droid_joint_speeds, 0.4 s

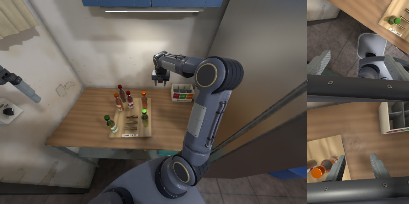R joints -7 22 -11 83 -28 60 36, 549 -324 249, 26 -16 -95, -51 -86 1, 50. L joints -22 11 -9 57 -20 115 5, 404 268 474, 0 0 -100, 0 -100 0, 110. Torso joints 594. Base. Head -25 48. Camera 44 -33 706, 60 -28 -74, -42 -91 0

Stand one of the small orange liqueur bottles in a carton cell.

[-0.49, 0.12, -0.02, 0.14, -0.31, -0.07, 0.71, 0.54, 0.00, 0.00, 0.00, 0.00, 0.00, 0.00, 0.00, 0.00, 0.000, 0.000, 0.000, 0.000, 0.00, 0.00]
